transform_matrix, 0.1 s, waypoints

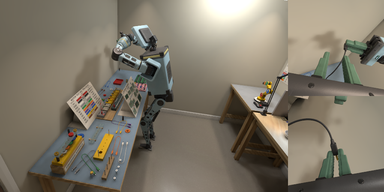R 565 -198 580, 52 83 -22, 11 19 98, 11. L 497 -99 604, 77 -54 -34, -48 -84 24, 30. Base. Camera -293 1702 995, 20 -85 -49, -96 -28 8
right matrix: -0.846 0.105 0.522 0.565 0.533 0.188 0.825 -0.198 -0.011 0.976 -0.215 0.580; gripper: 0.011
left matrix: 0.422 -0.484 0.767 0.497 0.021 -0.840 -0.542 -0.099 0.906 0.245 -0.345 0.604; gripper: 0.030
base: 0.000 0.000 0.000

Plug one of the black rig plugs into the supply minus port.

right matrix: -0.824 0.074 0.561 0.555 0.566 0.094 0.819 -0.170 0.008 0.993 -0.119 0.613; gripper: 0.000
left matrix: 0.286 -0.564 0.775 0.500 -0.049 -0.816 -0.576 -0.124 0.957 0.127 -0.261 0.627
